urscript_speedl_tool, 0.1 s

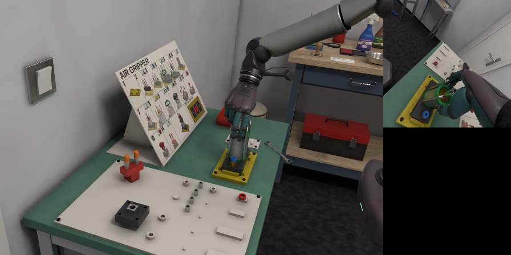R 166 474 918, -10 99 3, -33 0 -94, 47, tips 15 14 124, 24 77 125, 6 76 126, -10 42 56, -22 41 52. Base. Camera 588, 3 46 89, 100 -6 0

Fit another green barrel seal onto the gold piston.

speedl(in_tool([0.000, 0.000, 0.000, 0.00, 0.00, 0.00]), a=5)
rq_move(114)
set_thumb([-0.001, -0.028, 0.002])
set_index([-0.002, 0.032, 0.001])
set_middle([0.000, 0.031, 0.003])
set_ring([0.000, 0.000, 0.000])
set_little([0.000, 0.000, 0.000])
set_base([0.000, 0.000, 0.00])
